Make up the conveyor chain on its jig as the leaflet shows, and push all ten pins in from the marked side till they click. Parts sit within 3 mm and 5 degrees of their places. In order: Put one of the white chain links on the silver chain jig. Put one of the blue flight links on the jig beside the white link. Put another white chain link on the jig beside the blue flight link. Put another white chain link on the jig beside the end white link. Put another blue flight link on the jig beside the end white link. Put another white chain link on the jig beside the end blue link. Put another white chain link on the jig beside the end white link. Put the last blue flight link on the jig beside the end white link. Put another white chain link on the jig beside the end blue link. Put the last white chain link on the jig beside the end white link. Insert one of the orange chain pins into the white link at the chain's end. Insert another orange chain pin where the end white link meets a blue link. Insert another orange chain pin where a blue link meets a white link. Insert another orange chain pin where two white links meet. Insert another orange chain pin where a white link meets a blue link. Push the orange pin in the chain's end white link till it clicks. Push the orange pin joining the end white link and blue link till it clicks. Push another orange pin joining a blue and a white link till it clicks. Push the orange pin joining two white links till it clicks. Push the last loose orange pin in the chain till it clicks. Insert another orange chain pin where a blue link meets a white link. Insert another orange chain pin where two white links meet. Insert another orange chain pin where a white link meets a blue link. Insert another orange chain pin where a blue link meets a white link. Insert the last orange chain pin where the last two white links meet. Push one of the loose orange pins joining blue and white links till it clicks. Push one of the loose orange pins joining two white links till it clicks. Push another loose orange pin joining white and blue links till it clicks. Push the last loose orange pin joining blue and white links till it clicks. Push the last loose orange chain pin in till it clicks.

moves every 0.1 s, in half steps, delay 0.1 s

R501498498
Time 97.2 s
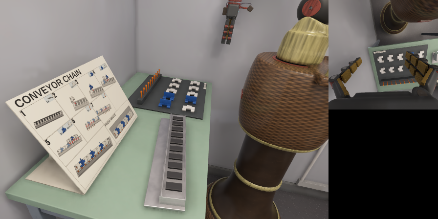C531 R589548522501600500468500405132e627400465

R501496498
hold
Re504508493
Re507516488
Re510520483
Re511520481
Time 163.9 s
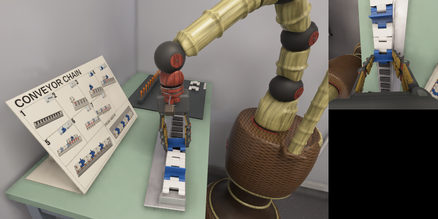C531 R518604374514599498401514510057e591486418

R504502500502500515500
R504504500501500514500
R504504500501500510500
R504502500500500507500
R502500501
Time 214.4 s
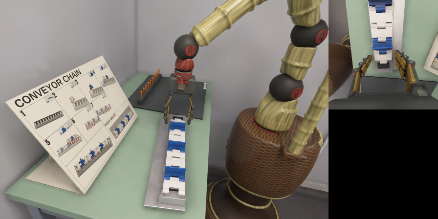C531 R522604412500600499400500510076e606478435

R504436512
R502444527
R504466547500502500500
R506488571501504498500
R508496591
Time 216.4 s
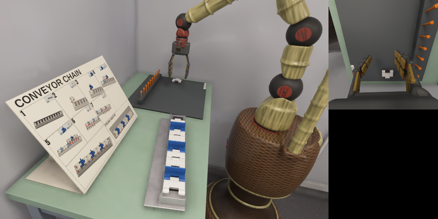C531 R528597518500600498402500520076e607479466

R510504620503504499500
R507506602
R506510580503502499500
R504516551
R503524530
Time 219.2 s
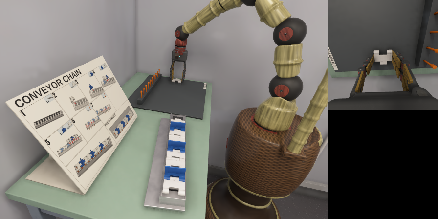C531 R531614546500600500403500524058e596490485

hold
hold
R501484498
R501468498
R499444497
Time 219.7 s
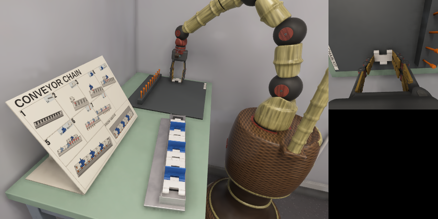C531 R530613546500600500403500524057e597490485

R501428494
R501430479498498499500
R500448461
R496472437499498497500
R494486417500498496500
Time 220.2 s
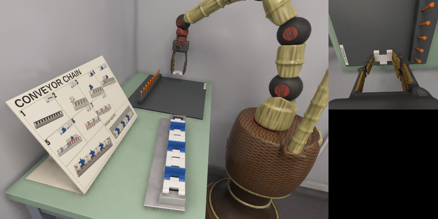C531 R530599541500600499403500523057e601485480

R494492394499496495500
R494492378497496493500
R494490370497496493500
R493490368497496493500
R493490368496496495500
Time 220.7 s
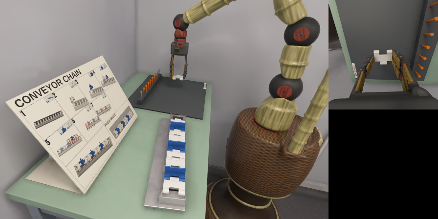C531 R528597512505600500402505520057e604480467

R491490367496496495500
R492490369496496495500
R492490369496496495500
R492492369496496495500
R492494369497496493500
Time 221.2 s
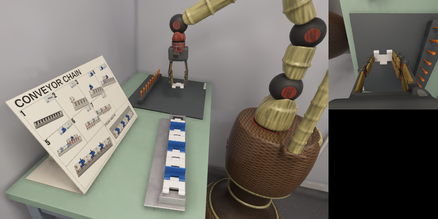C531 R525595478510600499402510516057e608477454

R491494371497496493500
R491492371494496494500
R494490370494496494500
R495492371496496495500
R495496380496498495500
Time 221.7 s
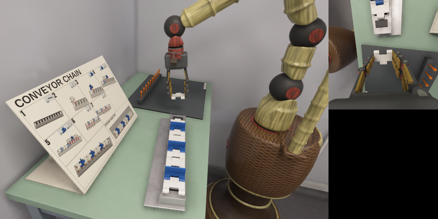C531 R523594445515599499402516512057e606477445

R495500395496498495500
R495508418
R497518440497498498500
R498526464
R501528482
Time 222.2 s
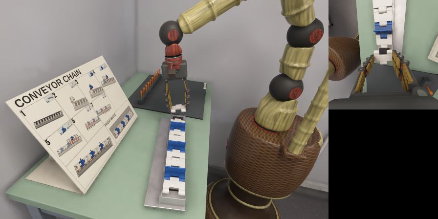C531 R521597422519598498402519510057e601479438

R501522494
R500512500
hold
hold
hold
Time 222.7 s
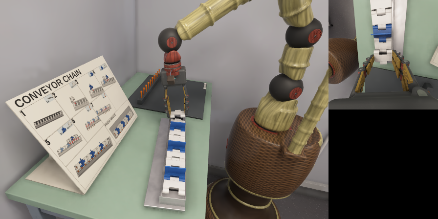C531 R521601421519598497402519510057e598480437

hold
hold
R504496505
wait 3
R502498501
R502502501
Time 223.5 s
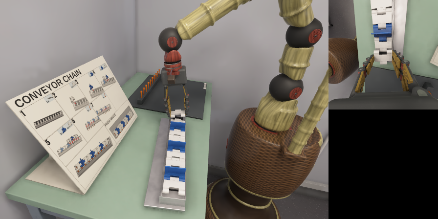C531 R521601421519598497402519510057e598480437

R503506499
R503506499
R503502499
R504498500500500500500
R509498501
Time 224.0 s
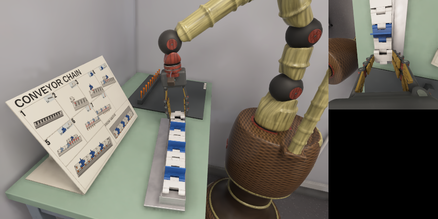C531 R521603421519598497402519510057e597481437

R509498501501500505500
R506500501502500513500
R506500501501500517500
R504502500501500517500
R504502500502500515500
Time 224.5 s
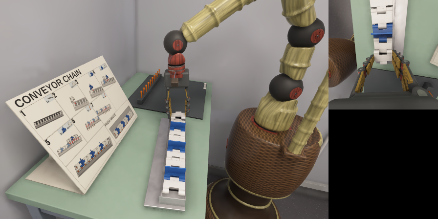C531 R522604421512599498401512510057e602479437

R504502500501500514500
R504504500500500512500
R503502502500500507500
R503502502
R499502502
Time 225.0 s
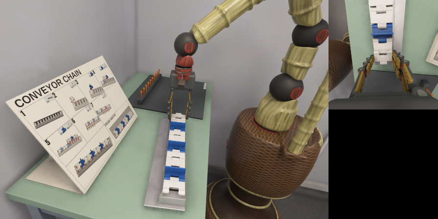C531 R523605421501600499400501510057e608478438

hold
R499500502
hold
R502500501501500503519
hold
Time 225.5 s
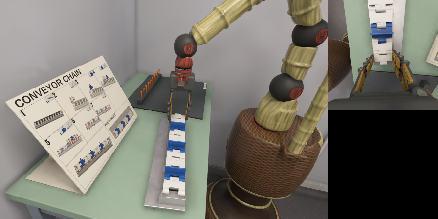C531 R523606421501600499400501510057e607478437

hold
hold
hold
hold
hold
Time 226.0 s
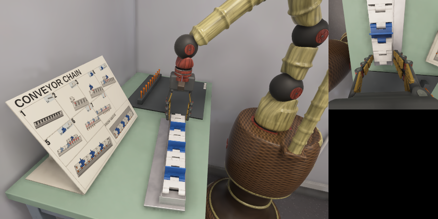C531 R522607421500600500400500510072e607478437

hold
hold
hold
R503488502
R503478502
R503462502
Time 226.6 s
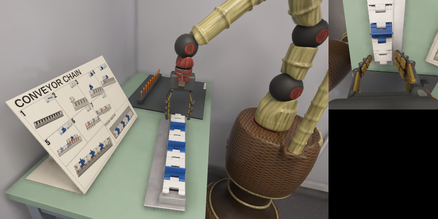C531 R522605421500600500400500510076e608478438

R502450501498498499500
R501446503496496500500
R499454506493494500460
R496468511487490499460
R491482515481484500460
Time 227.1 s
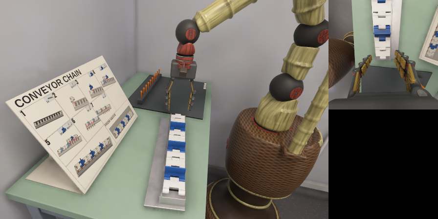C531 R522594422500600494400500505076e613475440

R487490522472476504500
R484492527466472510500
R483492532464468518460
R482492534464468525460
R480492533465470531463
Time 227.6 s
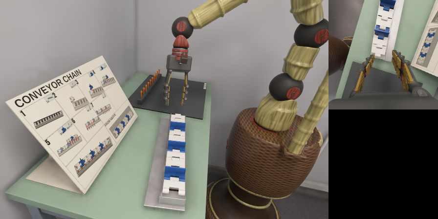C531 R518593428496595469402490483055e612476444

R478494533470472535500
R478494533475472541500
R478494533479476546500
R479494534485478549500
R479496534490482552500
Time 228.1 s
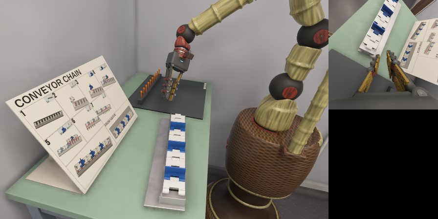C531 R511592437474578443421449467022e613479452

R479496534498484555500
R478498536502486555500
R478498536508488556500
R478500536514492555500
R480500537521494555500
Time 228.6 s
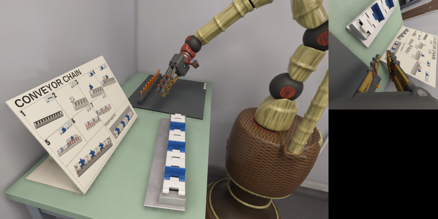C531 R505592445450562439454422458022e615483455

R480500537526496553500
R480500537532496552500
R478502536538498549500
R478504536543500545500
R478506536547500542500
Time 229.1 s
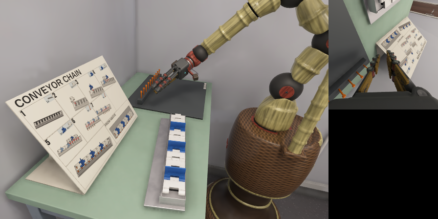C531 R499593455427548452492424436022e620489454

R481506535552500538500
R481506535556500536500
R482504534557500529500
R483506532556502524500
R485504528551502519500
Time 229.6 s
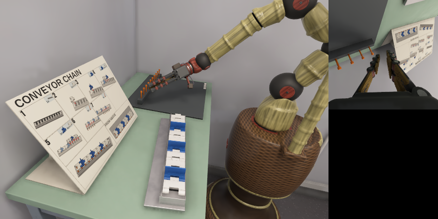C531 R493595464413541472511462408022e625498451

R487504525545502515500e509524493
R489502519538502511500e498510499
R489506514530500509500
R488510509520500505500
R487514506514500504500e484514504
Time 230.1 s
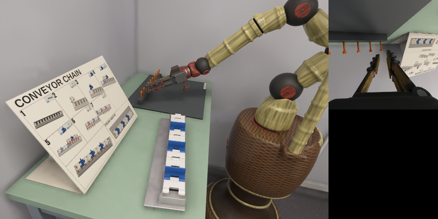C531 R490598469409538486513496401022e627504449

R487512502e480508507
R493510500e481502505
R498504499500502500500e487500502
hold
hold
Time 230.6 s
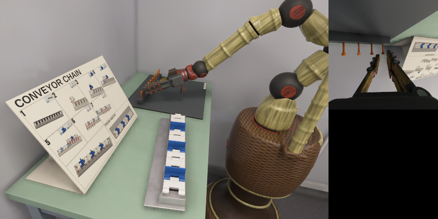C531 R487601470408538489512500401022e624505450

hold
R497498501
R493498500
R486502501
R482506499500498500478
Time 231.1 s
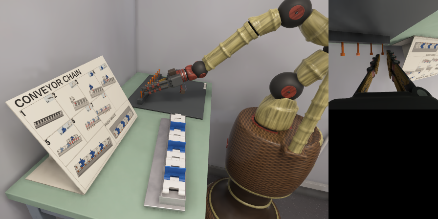C531 R486601469408538489512500401022e623506450

R484506500
R490500501
R497496501
hold
hold
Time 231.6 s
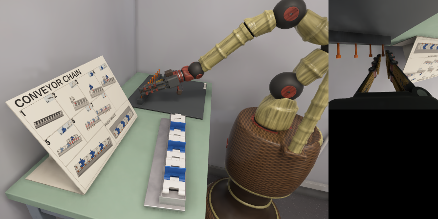C531 R482603469408538488513500401011e620507451

hold
hold
hold
hold
R502488501
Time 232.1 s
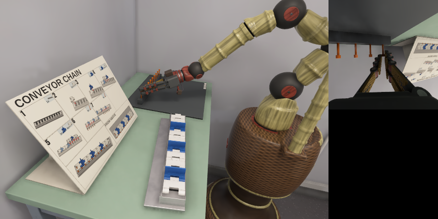C531 R482603469408538488513500401008e620507451

R502478501
R502464501
R504454500
R506450494500498500500
R509458485501492498500
